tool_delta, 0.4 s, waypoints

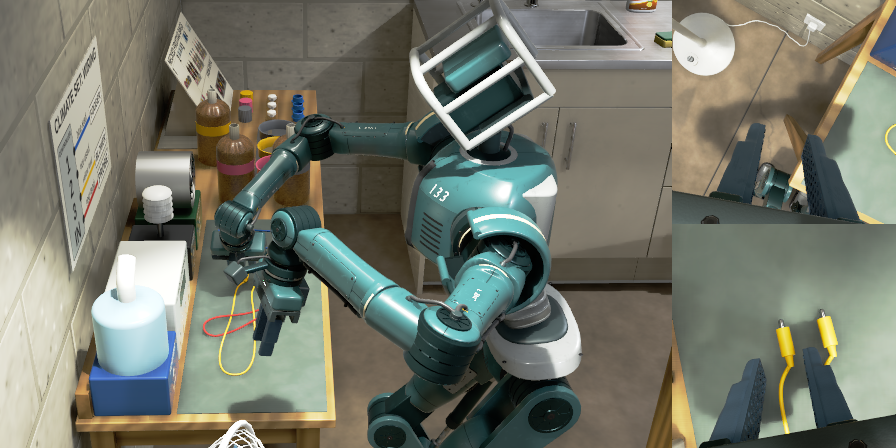R -183 1112 1693, 2 87 50, 100 0 -4, 30. L -98 911 1174, -25 97 -8, -30 0 95, 30. Base. Camera 1162, 1 51 86, 100 -2 0

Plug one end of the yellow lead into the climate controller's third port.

R501501506500500499496 L500500500 B500500500
